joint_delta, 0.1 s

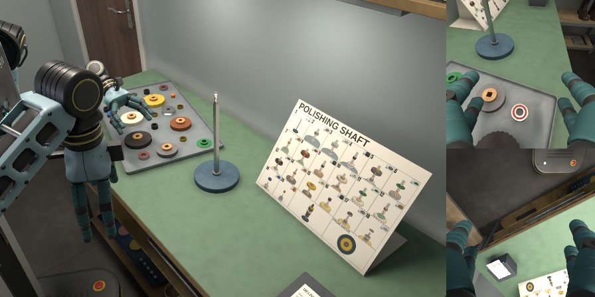R joints 49 81 -22 127 -77 115 135, 338 -333 352, 0 0 -100, 0 100 0, 112, tips 19 -66 131, 19 66 131, -19 66 131, -19 -66 131. L joints -24 11 30 124 78 -84 23, 376 250 148, 50 -71 -50, -81 -58 0, 97, tips 19 56 131, 19 -57 131, -19 -57 131, -19 57 132. Torso joints 743. Base. Camera 453 -816 812, 16 78 -60, 98 -20 0

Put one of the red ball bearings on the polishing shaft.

L541528445388511488403481t500489500i500511500m500511500r500489500 B500500500
